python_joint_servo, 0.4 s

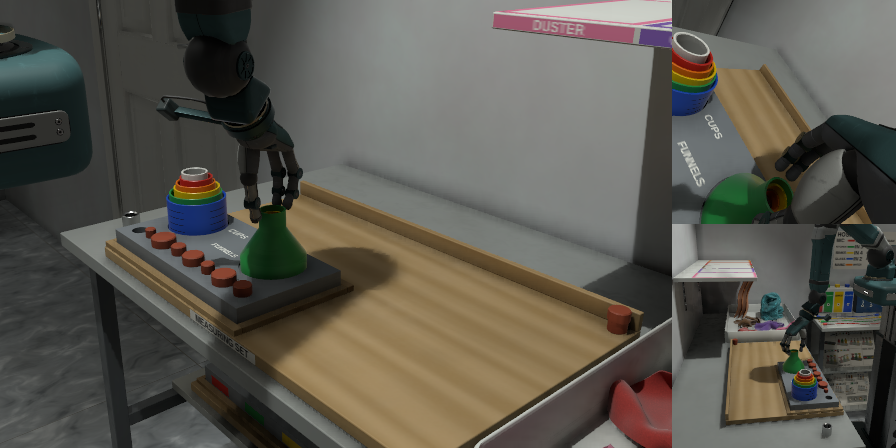R joints -22 49 128 -34 0, 475 180 137, 0 0 -100, 93 37 0, 46, tips 15 16 125, 21 77 126, 4 77 125. Torso joints 842. Base. Camera -62 -587 477, 61 71 -37, 76 -65 1
arm.servo_j([-0.376, 0.862, 2.227, -0.595, -0.006])
arm.gripper.move(0.046)
arm.move_thumb(0.015, 0.016, 0.125)
arm.move_index(0.021, 0.077, 0.126)
arm.move_middle(0.004, 0.077, 0.125)
torso.move(0.842)
base.move(0.000, 0.000, 0.000)

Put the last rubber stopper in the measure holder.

arm.servo_j([-0.375, 0.802, 2.254, -0.560, -0.007])
arm.move_middle(0.004, 0.078, 0.125)
